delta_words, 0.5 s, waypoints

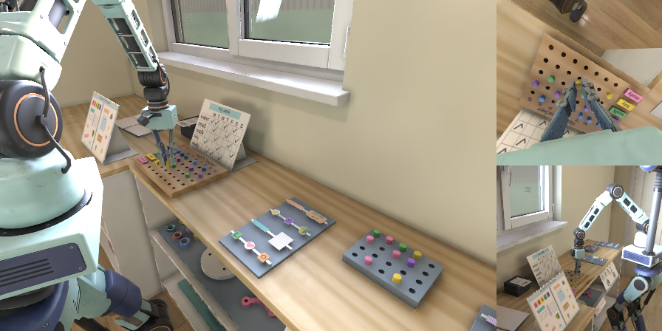R -286 441 872, 0 100 0, -100 0 8, 14. Base. Camera 1281, -1 48 88, 100 2 0

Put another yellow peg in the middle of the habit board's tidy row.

R down 7 away 1 tipaway 0 close 6 B500500500
